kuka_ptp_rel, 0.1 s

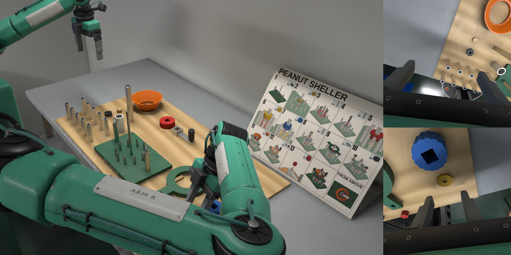R joints 73 70 -85 112 -76 95 -118, 420 -358 59, -41 15 -90, -35 -94 0, 48. L joints 78 48 -56 92 82 -115 40, 622 333 238, 0 0 -100, 0 -100 0, 110. Torso joints 633. Camera -71 -777 723, 63 55 -54, 66 -75 1

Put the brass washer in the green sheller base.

R: PTP_REL {A1 -0.09, A2 -0.10, A3 -0.03, A4 -0.07, A5 -0.08, A6 -0.10, A7 0.01}
